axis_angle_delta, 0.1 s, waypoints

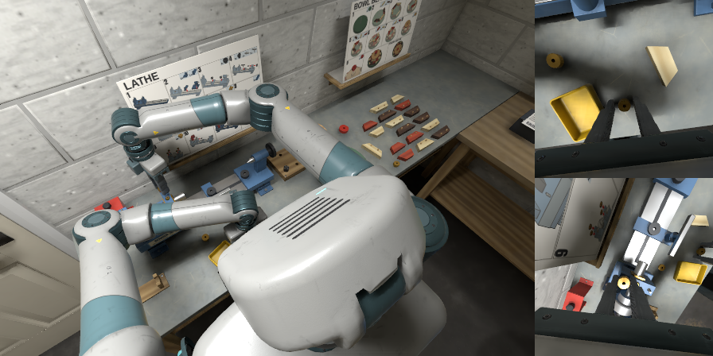R 621 79 200, 0 0 -100, -97 -26 0, 23. L 380 -79 21, 0 0 -100, 0 -100 0, 39. Base. Camera 49 83 926, 47 -34 -82, -57 -82 1

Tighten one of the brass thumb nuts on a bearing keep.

right position: 0.0 0.0 0.0; rotation: 0.01 0.04 -1.00 2.0; gripper: 1.8
left position: -0.1 0.0 0.0; rotation: 0.06 0.00 1.00 0.4
base: 0.0 0.0 0.0
